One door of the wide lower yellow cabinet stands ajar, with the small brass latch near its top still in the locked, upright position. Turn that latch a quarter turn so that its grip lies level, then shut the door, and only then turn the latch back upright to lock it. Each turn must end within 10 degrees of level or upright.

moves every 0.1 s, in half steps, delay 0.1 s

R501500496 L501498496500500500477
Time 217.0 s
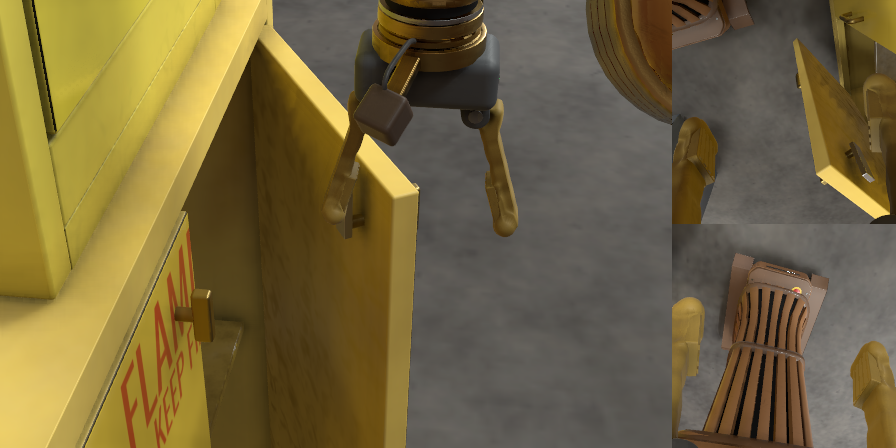C535 R602581433500600500599500487100e668509396 L516604398500600502401500513100e518474379

R511498494 L505500507499502502500
R529498491 L513500527497502503460
R556498488 L527502558495506509468
R577498488 L538506578490512515465
R587498486 L543512585484518521500
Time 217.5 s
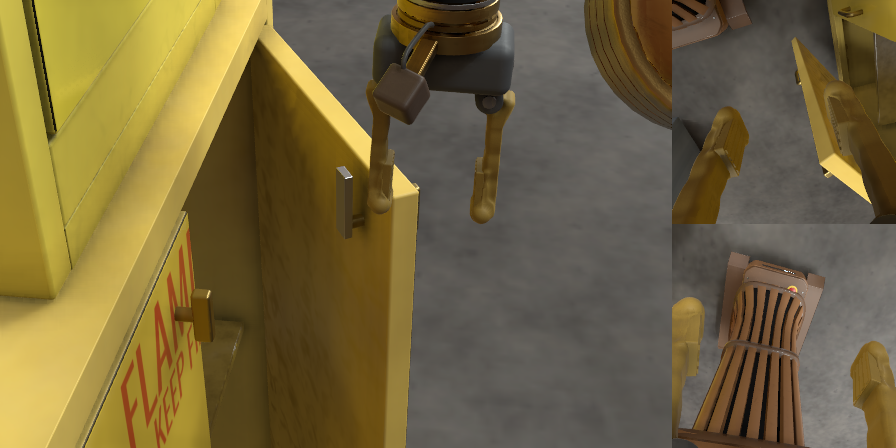C535 R609581431500600500599500487100e673509395 L519604404496600499401497516051e523474382

R584500486 L542518582482522524500
R571500485 L539522571480524525500
R557498486 L532524560479524527500
R538498490 L529526552479524527500
R518498495 L526526546479526527500
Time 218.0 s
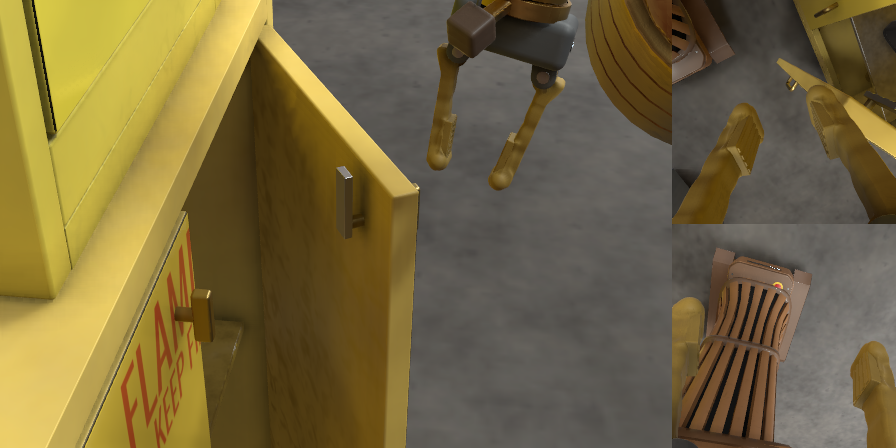C535 R625581429500600500599500487100e689508390 L528609422475596485408481534032e546484396

R505498497 L523526541479526527500
L520526538479524527500
L516526533479524527500
L515526529479524527500e542596540
L512526526479526527500e528594538
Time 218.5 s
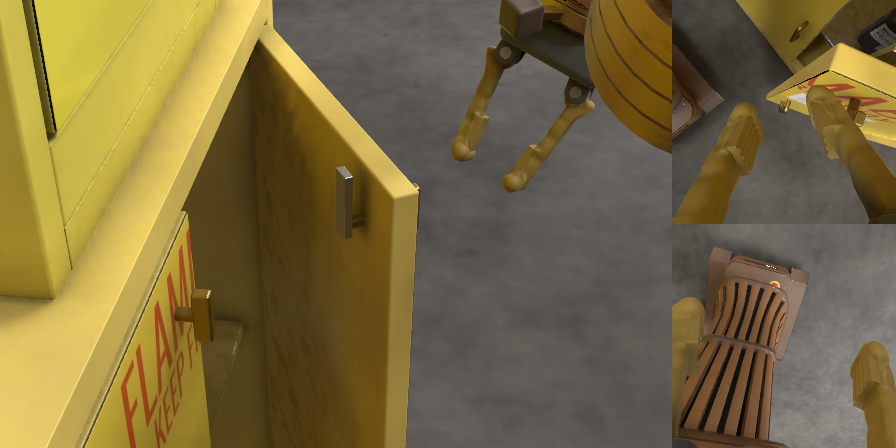C535 R627581429500600500599500487100e691508389 L533616432450583476424470557032e565503405

L511524523479526527500e517594536
L510524522481524528500e511596533
L508522521481524528500e508598531
L508522518479524527500e503602530
L504522517479526527500e500604527
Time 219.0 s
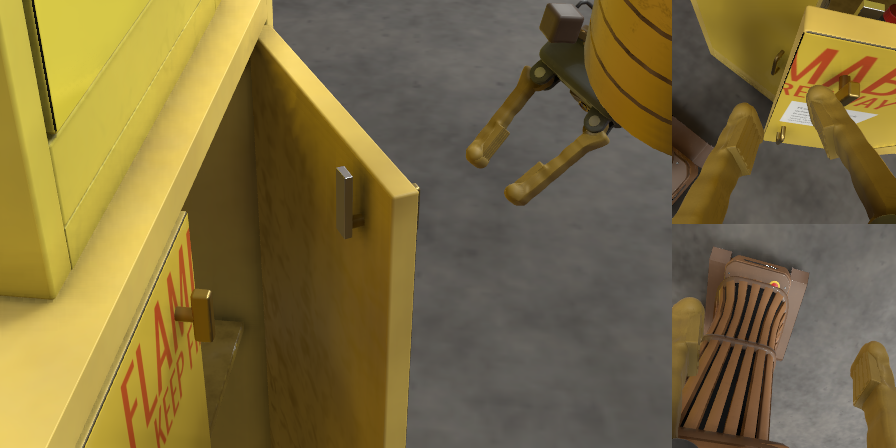C535 R627581429500600500599500487100e690508389 L535621438428565475444467576032e570519410

L504524514479526527500e497604521
L502522513481526528500e497608519
L501520511479524527500e497608513
Re492520512 L499518510479524527500e496606507
L498518509479524527500e497608503
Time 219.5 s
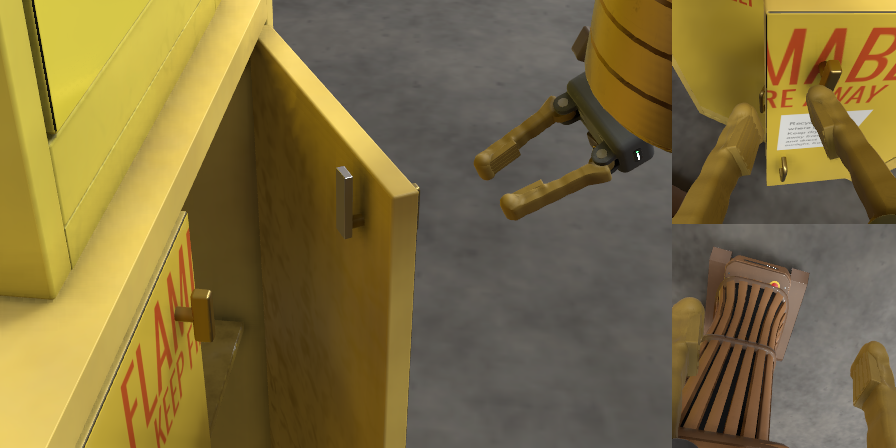C535 R627581429500600500599500487100e691509389 L536627442412544481466472590032e570537413

L498516509479526530500e502608494
L498516506478526528500e499606492
L496516505479526527500e499602489
L495516503479524527500e496600483
L493518505479526527500
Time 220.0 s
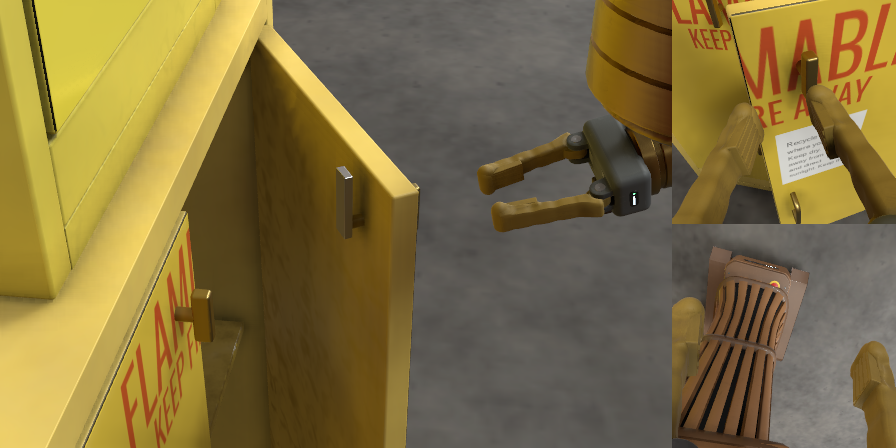C535 R627581429500600500599500487100e691509389 L536631445402521493490484598032e571553411

L493516502479524527500
L494514500482522524500
L494510498484520521500
L494508498488516516500
L495504496491512511500
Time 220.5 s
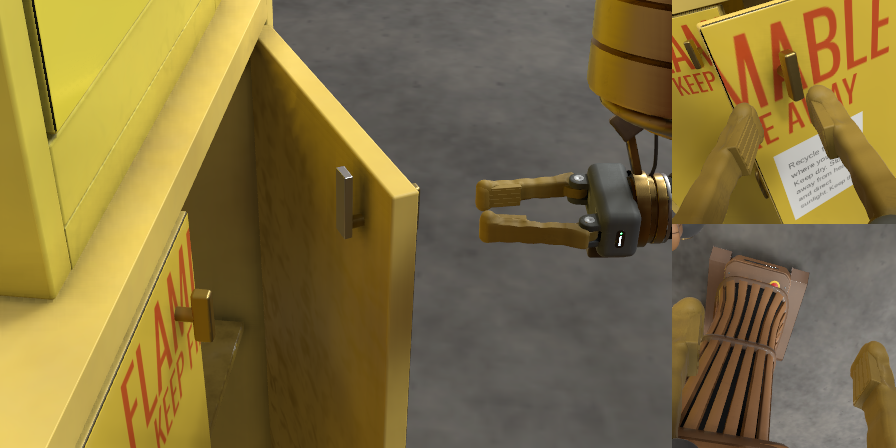C535 R627581429500600500599500487100e691509389 L535635446400502507507498600032e573566407

hold
L497496495499502502500
hold
hold
hold
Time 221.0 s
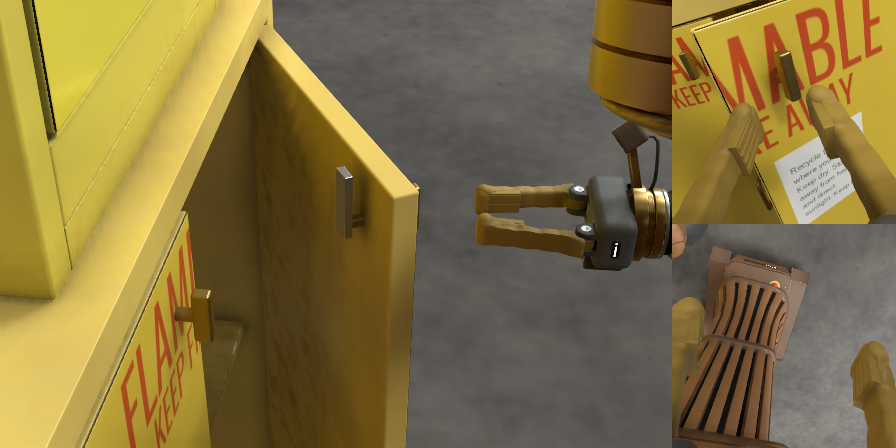C535 R627581429500600500599500487100e691509389 L534635446401500510510500599032e573567406

hold
R500498494 L497496495
R498498493 L497494495
hold
hold
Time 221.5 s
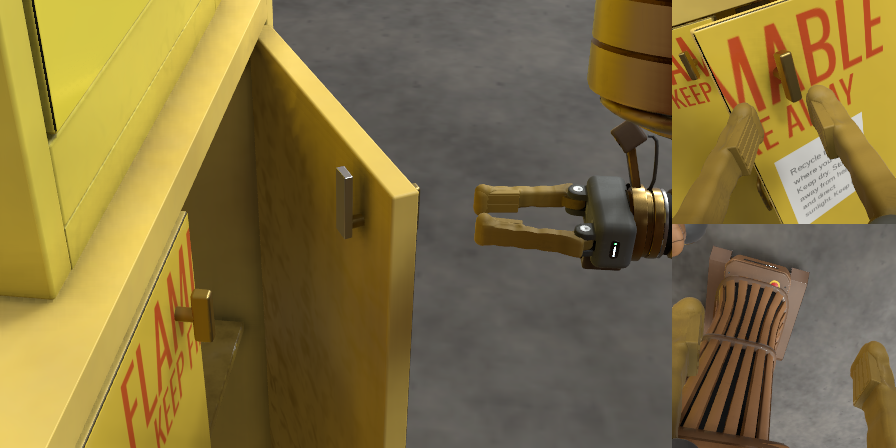C535 R627581429500600500599500487100e691509389 L534635446401500510510500599032e573567406

hold
L477498499
L456498504
L438498507
L435496507
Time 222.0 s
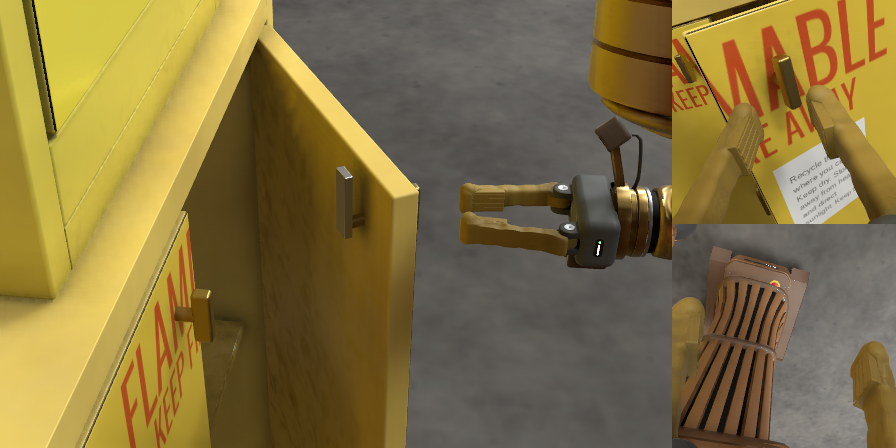C535 R627581429500600500599500487100e691509389 L529635447400500510510500600032e572567407

L439496505
L448496502
L460496500
L472496499
L483496498
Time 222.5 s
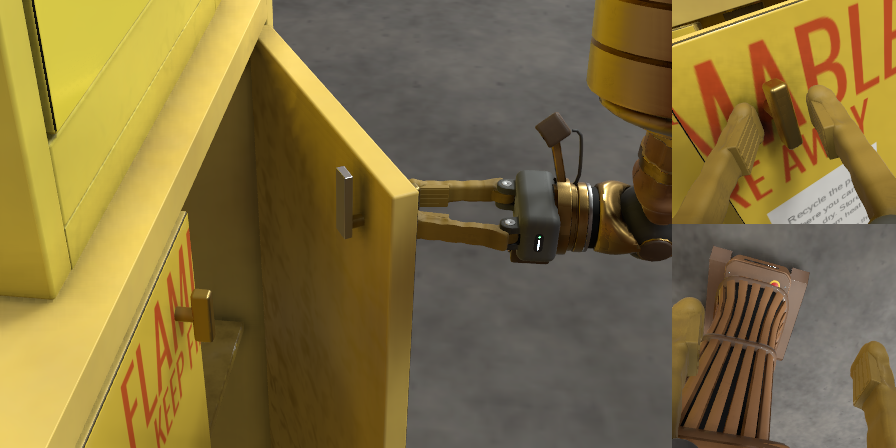C535 R627581429500600500599500487100e691509389 L517635449400500510510500600032e566565410

hold
L495496496500500500475
hold
hold
hold
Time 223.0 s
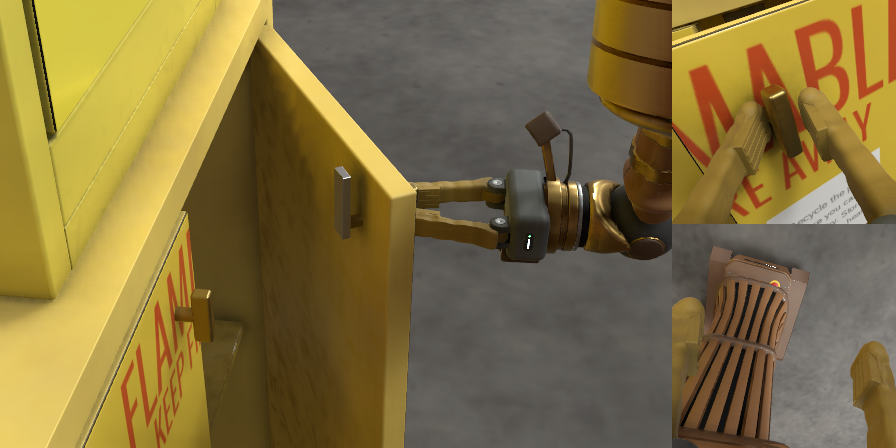C535 R627581429500600500599500487100e691509389 L516635448400500509509500600016e566565410

hold
hold
L497496500496504499500
L499496502469504502500
L499498502437504506500e481522497
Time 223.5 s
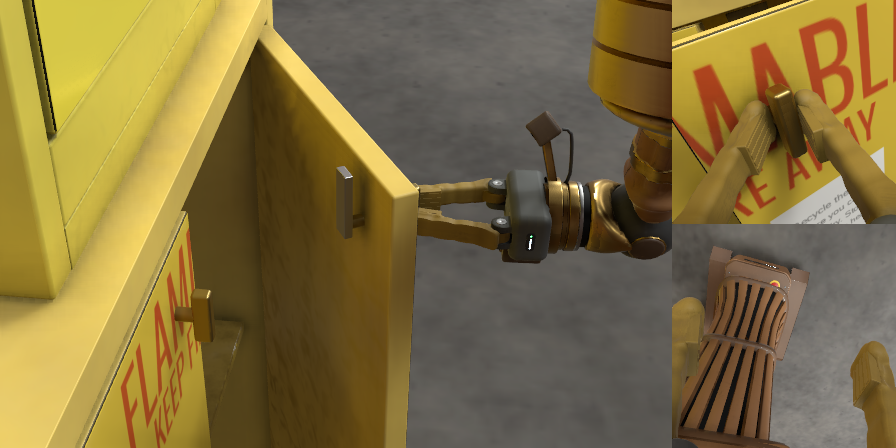C535 R627581429500600500599500487100e691509389 L516635448400501508508506600015e565565410

L499496502406504511500
L499496502386506512500
L497496500376506511500
L499496502373506511500
L499496502376504511500
